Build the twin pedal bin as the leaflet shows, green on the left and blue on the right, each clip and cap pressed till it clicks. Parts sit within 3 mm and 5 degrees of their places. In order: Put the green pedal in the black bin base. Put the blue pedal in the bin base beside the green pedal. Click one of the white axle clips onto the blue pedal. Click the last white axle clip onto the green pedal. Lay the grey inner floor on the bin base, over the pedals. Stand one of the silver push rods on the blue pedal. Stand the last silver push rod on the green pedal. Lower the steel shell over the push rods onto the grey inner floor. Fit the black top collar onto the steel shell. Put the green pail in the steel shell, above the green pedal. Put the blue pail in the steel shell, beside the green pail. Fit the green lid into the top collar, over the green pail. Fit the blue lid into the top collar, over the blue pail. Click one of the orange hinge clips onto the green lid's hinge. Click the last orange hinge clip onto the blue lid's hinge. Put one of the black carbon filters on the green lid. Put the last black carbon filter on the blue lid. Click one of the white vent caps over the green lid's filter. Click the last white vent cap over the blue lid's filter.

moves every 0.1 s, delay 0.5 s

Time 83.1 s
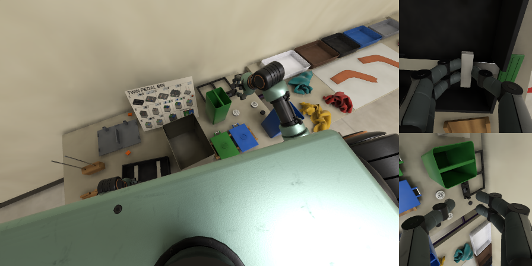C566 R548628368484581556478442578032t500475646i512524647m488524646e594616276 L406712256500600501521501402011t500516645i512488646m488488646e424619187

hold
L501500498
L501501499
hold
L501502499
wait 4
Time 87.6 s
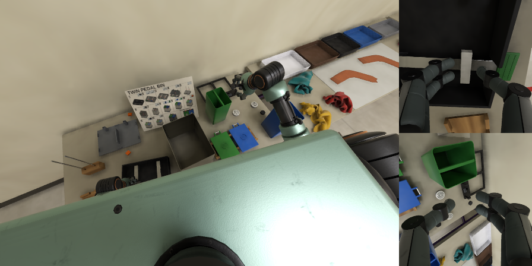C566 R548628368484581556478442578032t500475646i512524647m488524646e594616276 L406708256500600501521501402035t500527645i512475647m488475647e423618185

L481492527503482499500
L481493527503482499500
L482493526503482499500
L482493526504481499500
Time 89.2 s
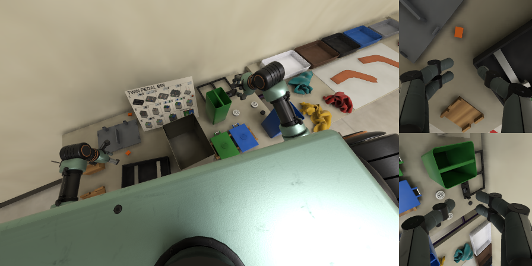C566 R548628368484581556478442578032t500475646i512524647m488524646e595615275 L379684295497599516590510458037t500528645i512474647m488474647e402617210

L483496535506482498500
L483496538506482498500
L484498540507482498500
L485498539507483498500
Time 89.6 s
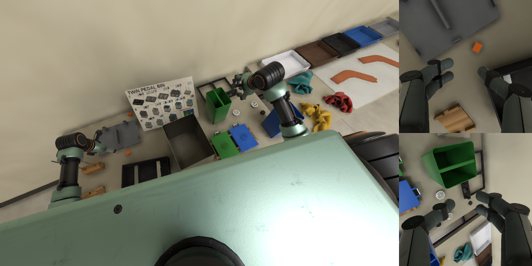C566 R548628368484581556478442578032t500475646i512524647m488524646e595615275 L371682308494598519598509483037t500528645i512474647m488474647e401618221

L487498534506485498500
L489497528505488499500
L493498519504492500500
L495498513503494500500
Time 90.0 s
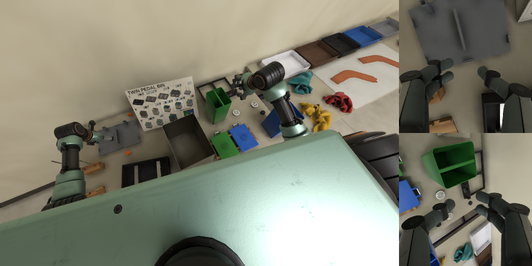C566 R548628368484581556478442578032t500475646i512524647m488524646e595615275 L364681323492597525599506510037t500528645i512474647m488474647e401617236

L498499506
L500499501
hold
hold
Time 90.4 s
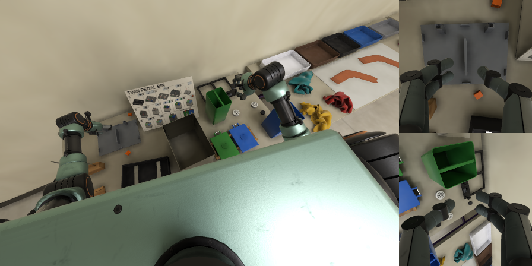C566 R548628368484581556478442578032t500475646i512524647m488524646e595615275 L358681337489595530595501531037t500528645i512474647m488474647e402612250

hold
R500504499e498505501 L500503499e500504501
R500512499e498513501 L500511499e500512501
R501520499e498521500 L501520499e500519502
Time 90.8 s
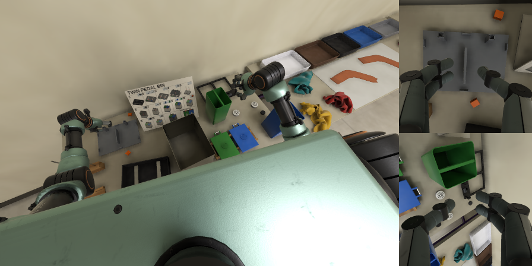C566 R548628368484581556478442578032t500475646i512524647m488524646e595615275 L356681341487594532593500536037t500528645i512474647m488474647e402611254

R501525499e498524499 L501525499e501521503
R501526499e497525498 L500526499e501521503
R500524499e497524499 L500524499e500521503
R500520499e498522501 L500520499e500521502
R501519499e499522501 L501519499e500521501
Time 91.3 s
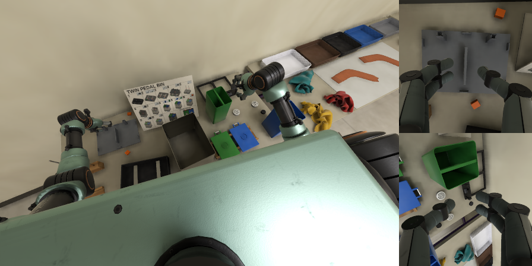C566 R548629368484581556478442578032t500475646i512524647m488524646e595615275 L356681341487594532593500536037t500528645i512474647m488474647e402611254

R501515499e500520504 L500515499e499522499
Re500513504 L500507499e499514499
hold
hold
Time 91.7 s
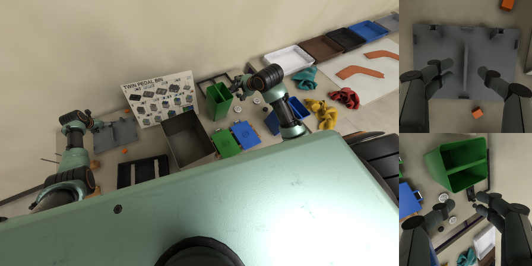C566 R548630368484581556478442578032t500475646i512524647m488524646e595615274 L356683341487594532593500536037t500528645i512474647m488474647e403609254

R500500498
hold
Lt500497500i500504500m500503500
L501502500t500498500i500503500m500502500
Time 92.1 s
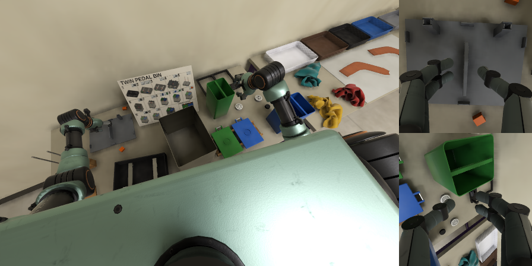C566 R548628368484581556478442578032t500475646i512524647m488524646e595615275 L356680341487594532593500536037t500528645i512474647m488474647e402611253

L500505500t500491498i500508498m500507498
L500509500t500499500i500502500m500501500
L500512501t500493499i500506499m500506499
L500515502t500502501i500498501m500499501
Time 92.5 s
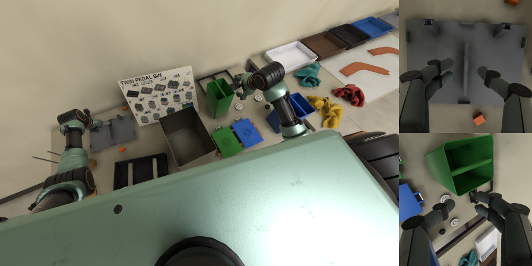C566 R548628368484581556478442578032t500475646i512524647m488524646e595615275 L356681341487594532593500536037t500528645i512474647m488474647e402611254

L499515502500499500500
L500513502
L500511501
L501508500
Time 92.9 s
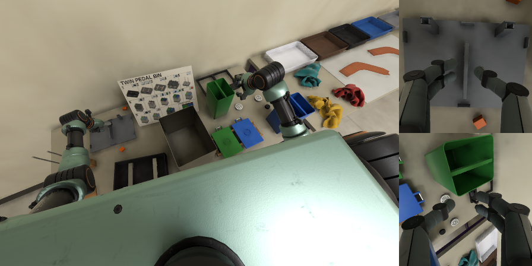C566 R548628368484581556478442578032t500475646i512524647m488524646e595615275 L356684342487594532593500536027t500522644i512479646m488478646e402610255

L500504500
L500502499
hold
L501499499
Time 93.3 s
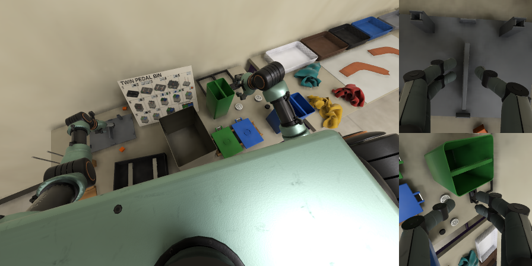C566 R548628368484581556478442578032t500475646i512524647m488524646e595615275 L356691343487594532593500537028t500523645i512478647m488478647e403607261

hold
hold
hold
L501498499
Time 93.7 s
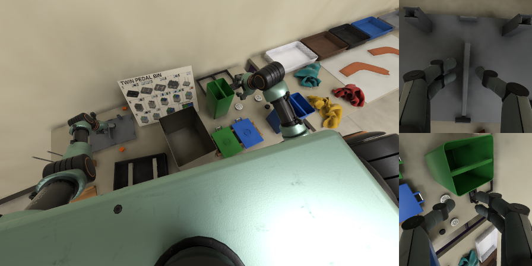C566 R548628368484581556478442578032t500475646i512524647m488524646e595615275 L356692343487594532593500537029t500524645i512478647m488478647e403606262

hold
L501498498
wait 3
Lt500496500i500506500m500505500
hold
Lt500496500i500506500m500505500
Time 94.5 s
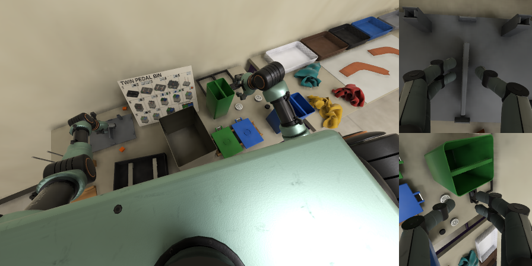C566 R548628368484581556478442578032t500475646i512524647m488524646e595615275 L356692343487594532593500537029t500524645i512478647m488478647e403606262

Lt500496500i500506500m500505500
Lt500496500i500506500m500505500
Lt500496500i500506500m500505500
Lt500496500i500506499m500505500
Lt500496500i500506499m500505500
Lt500496500i500501499m500505500
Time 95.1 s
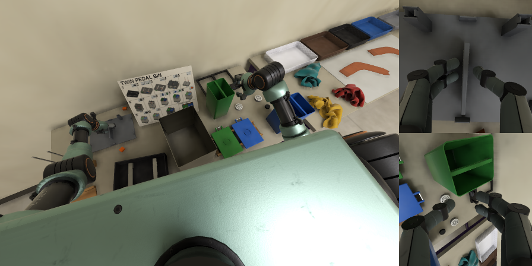C566 R548628368484581556478442578032t500475646i512524647m488524646e595615275 L356692343487594532593500537019t500519645i512484647m488482647e403606262

Lt500496500m500505500
Lt500499500i500501500m500501500
Lt500492497i500508498m500506497
Lt500484492i500515494m500513493
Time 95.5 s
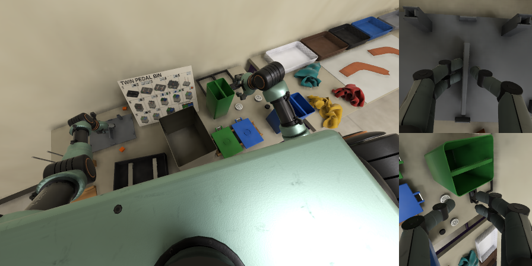C566 R548628368484581556478442578032t500475646i512524647m488524646e595615275 L356692343487594532593500537010t500515645i512489647m488488647e403606262

Lt500478488i500519491m500518491
hold
L501496499i500518491
L501492499
L500487499
L500481498
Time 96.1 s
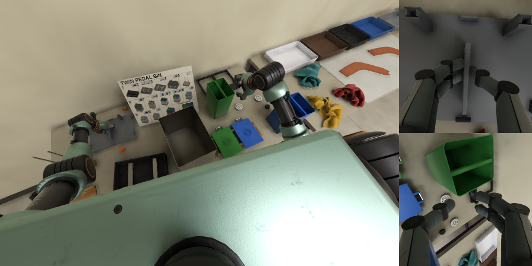C566 R548628368484581556478442578032t500475646i512524647m488524646e595615275 L356692343487594532593500537002t500511645i512492646m488492646e403606262

L501476498
L501475498
L501475498
L501475497
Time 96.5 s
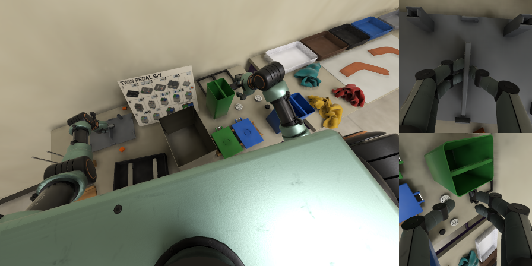C566 R548628368484581556478442578032t500475646i512524647m488524646e595615275 L356691343487594532593500537002t500511645i512492646m488492646e404607261

L501474497
L501474498
L501475499
L501478500
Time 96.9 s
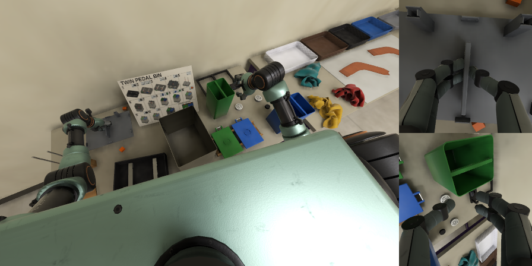C566 R548628368484581556478442578032t500475646i512524647m488524646e595615275 L356681343487594532593500537002t500511645i512492646m488492646e403610255

L501483499
L501488499
L500492498
hold
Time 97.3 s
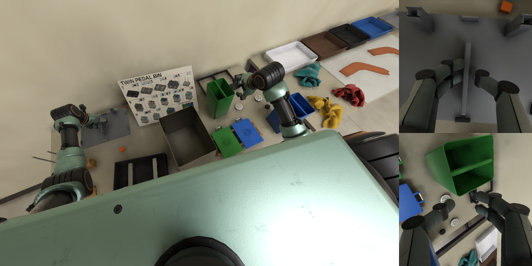C566 R548628368484581556478442578032t500475646i512524647m488524646e595615275 L356672342487594532593500537002t500511645i512492646m488492646e401611253

L501498499
hold
hold
hold
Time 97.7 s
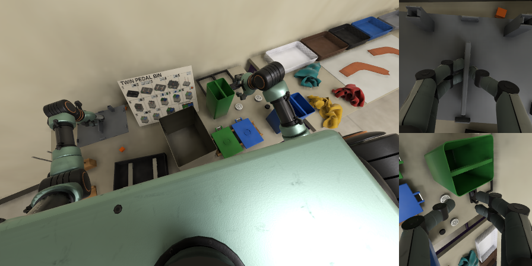C566 R548628368484581556478442578032t500475646i512524647m488524646e595615275 L357666342487594532593500537002t500511645i512492646m488492646e400610252

L504497496501499500500
L508495492501497500500
L513493486500495501500
L517491483500494501500
L520492479500494501500
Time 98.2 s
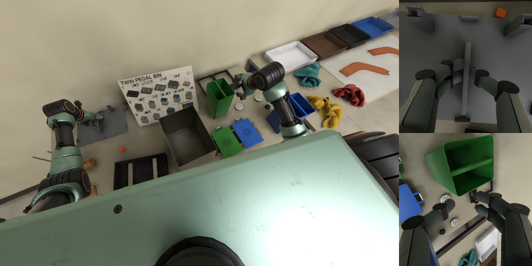C566 R548628368484581556478442578032t500475646i512524647m488524646e595615275 L357666342487594532593500537002t500511645i512492646m488492646e400610252

L522493477500494501500
L522495477
R501499499 L522497477
L520498477
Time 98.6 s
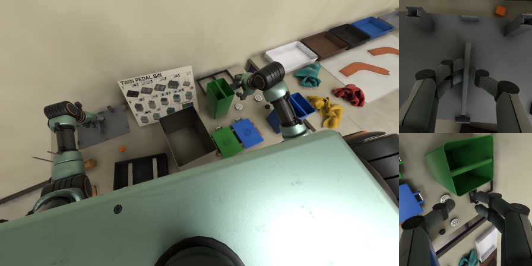C566 R548628368484581556478442578032t500475646i512524647m488524646e595615275 L361664338484594532591501542002t500511645i512492646m488492646e402614246

L520499477500501500500
L520500478500502500500
L519501478500503500500
L520501477500504500500
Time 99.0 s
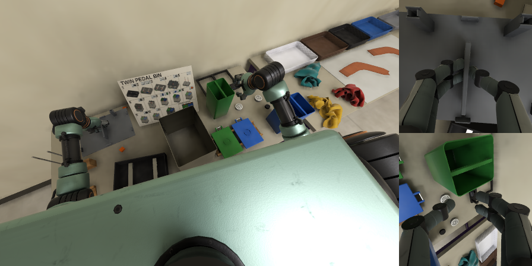C566 R548628368484581556478442578032t500475646i512524647m488524646e595615275 L369662330482593531588502547002t500511645i512492646m488492646e404618238

L521501477499504500500
L521501477499503500500
L521501477500503500500
L522502476500503500500
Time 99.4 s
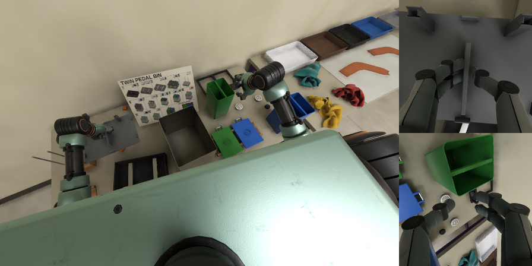C566 R548628368484581556478442578032t500475646i512524647m488524646e595615275 L377663321482593531589502545002t500511645i512492646m488492646e406620227

L520503477500503499500
L520504477500503499500
L520505477500503500500
L521505476500503500500
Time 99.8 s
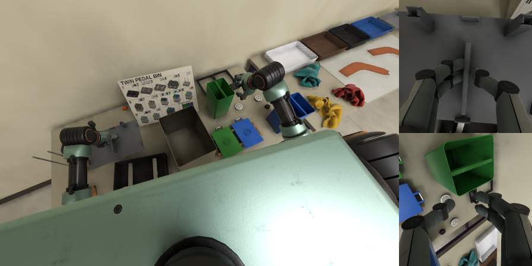C566 R548628368484581556478442578032t500475646i512524647m488524646e595615275 L387664311483593532591503540002t500511645i512492646m488492646e409622214

L520505477500503500500
L519505476500504500500
L518505477500504500500
L519505477500503499500
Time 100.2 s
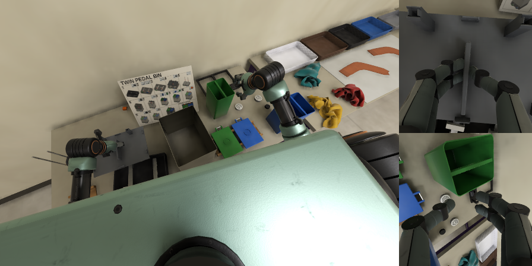C566 R548628368484581556478442578032t500475646i512524647m488524646e595615276 L394665303485593532593502537002t500511645i512492646m488492646e411622206

L519505477500503499500
L519504477500503500500
L519504477500503500500
L519504478500503500500
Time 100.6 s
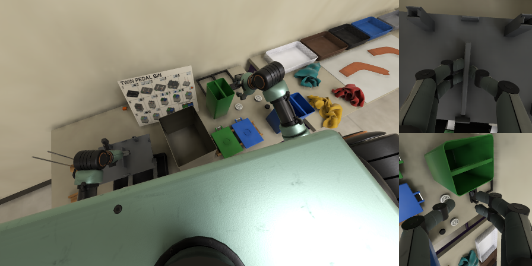C566 R548628368484581556478442578032t500475646i512524647m488524646e595615276 L402668293486593533595503532002t500511645i512492646m488492646e417621196

L519505478500503500500
L517504480500503500500
L514503483
L510502487500501500500
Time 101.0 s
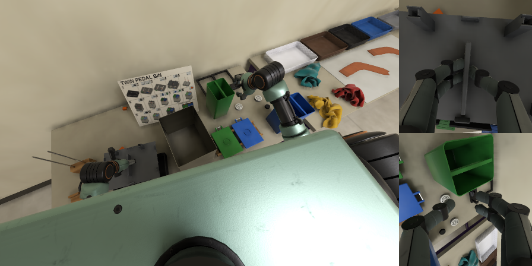C566 R548628368484581556478442578032t500475646i512524647m488524646e595615276 L410671284488593534596502528002t500511645i512492646m488492646e423618186

L507501491500501500500
L504500496
hold
L500499499
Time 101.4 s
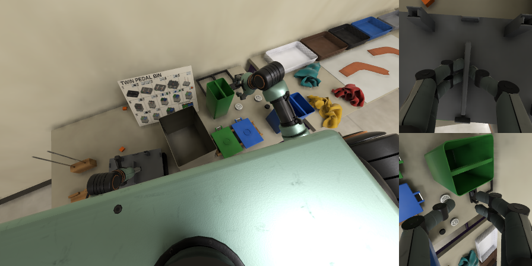C566 R548628369484581556478442578032t500475646i512524647m488524646e594616276 L417673276489593534597502524002t500511645i512492646m488492646e432615178

hold
hold
L500499499
L500500499
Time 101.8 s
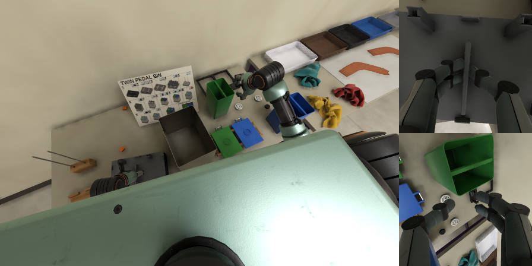C566 R548628369484581556478442578032t500475646i512524647m488524646e594616276 L420674273490593534597502523002t500511645i512492646m488492646e437614174

L500502500
L500502500
L499502500
L499503499
L500503499
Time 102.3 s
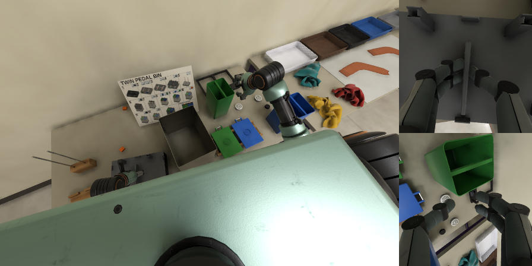C566 R548628369484581556478442578032t500475646i512524647m488524646e594616276 L420674273490593534597502523002t500511645i512492646m488492646e437614174

L500503499
L500502499
L501503499
L501503499
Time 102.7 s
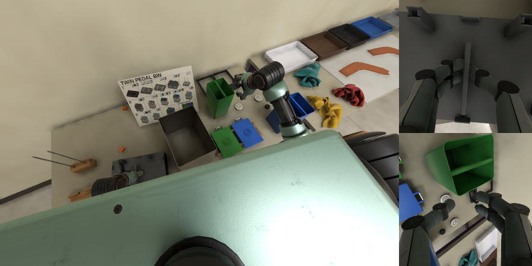C566 R548628369484581556478442578032t500475646i512524647m488524646e594616276 L419675274490593534597502523002t500511645i512492646m488492646e437614175

L501503499
L500503498
L500503498
L500503498
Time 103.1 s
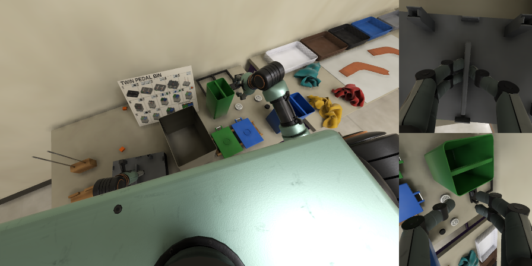C566 R548628369484581556478442578032t500475646i512524647m488524646e594616276 L419677274490593534597502523002t500511645i512492646m488492646e438614175

L501503498
L501504499
L500499499
hold
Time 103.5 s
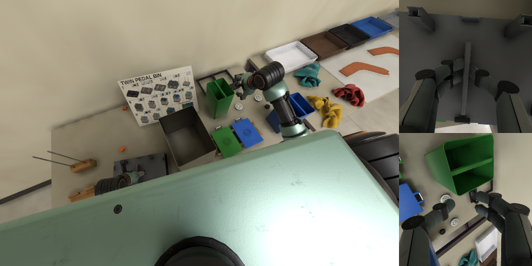C566 R548629369484581556478442578032t500475646i512524647m488524646e594616276 L419678274490593534597502523002t500511645i512492646m488492646e439614175

L500498499
hold
hold
hold
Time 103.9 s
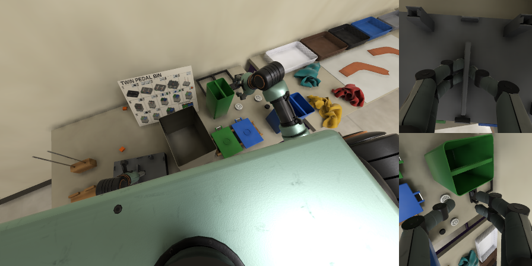C566 R548628369484581556478442578032t500475646i512524647m488524646e594616276 L419680274490593534597502523002t500511645i512492646m488492646e439615176

hold
hold
L501499499
L501500498
L501501498
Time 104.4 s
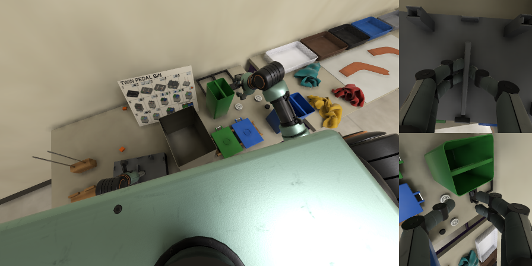C566 R548628369484581556478442578032t500475646i512524647m488524646e594616276 L419679274490593534597502523002t500511645i512492646m488492646e439615175

hold
L501501498
L501501498
L501502498
L500503498
hold
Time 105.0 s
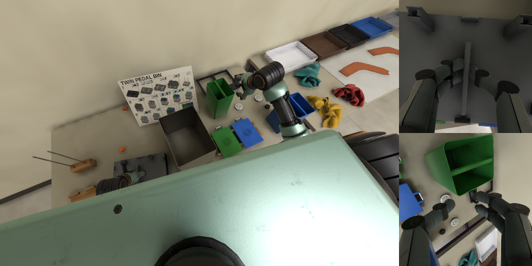C566 R548629369484581556478442578032t500475646i512524647m488524646e594616276 L419680274489593534597502523002t500511645i512492646m488492646e439614175

hold
hold
hold
hold
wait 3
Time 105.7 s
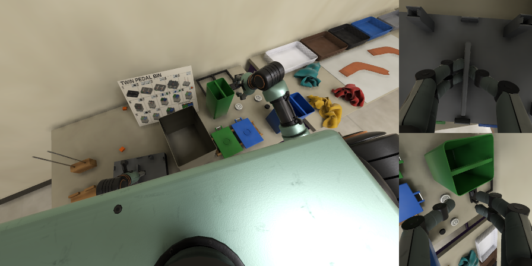C566 R548629369484581556478442578032t500475646i512524647m488524646e594616276 L419680274489593534597503523002t500511645i512492646m488492646e439614176

L500499499500500500500
hold
hold
hold
L500499499
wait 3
Lt500485493i500514494m500513494
Lt500496498i500504498m500504498
Lt500501500i500499500m500499500
Lt500502500i500498500m500498500
Lt500503500i500497500m500497500
Lt500504500i500495500m500495500
L500500499t500513500i500486500m500486500
Lt500510500m500488500
hold
hold
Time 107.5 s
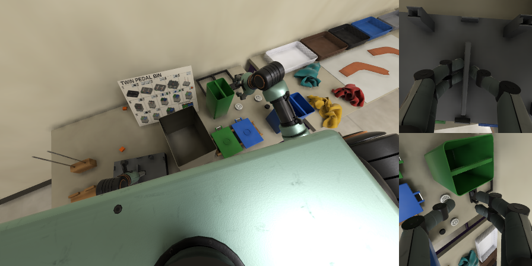C566 R548628369484581556478442578032t500475646i512524647m488524646e594616276 L419679274489593534597503523008t500514645i512489647m488489646e439614176

hold
hold
hold
hold
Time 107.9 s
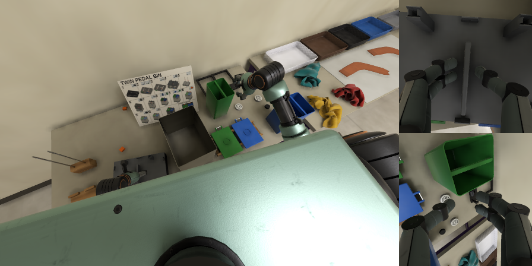C566 R548628369484581556478442578032t500475646i512524647m488524646e594616276 L419680274489593534597503523029t500524645i512478647m488478646e439614175

hold
L499500499
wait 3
R500496499 L500497500
R500489499e500491500 L500490500e501492501
R500481499e500482500 L500481499e501483501
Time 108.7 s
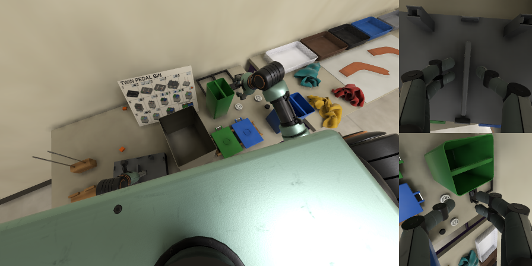C566 R548628369484581556478442578032t500475646i512524647m488524646e594616276 L419680274489593534597503523032t500525645i512476647m488476647e439614175

R500475499e500477501 L500475499e500478500
R500473498e501477502 L500474499e499478500
R500474499e501477502 L500475499e499479500
R500478499e500478500 L500478499e500479500
R500484499e498481496 L500484499e502480501
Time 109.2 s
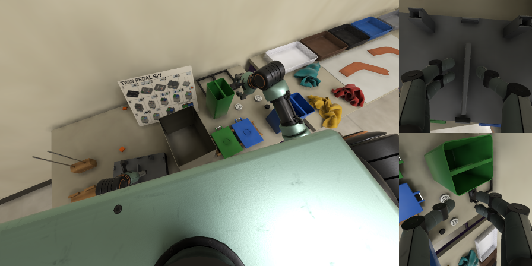C566 R548628368484581556478442578032t500475646i512524647m488524646e594615276 L419679274489593534597503523032t500525645i512476647m488476647e439614175

R500492499e498488496 Le502487502
L500499499500499500500
L500500499
L500499499500500500500
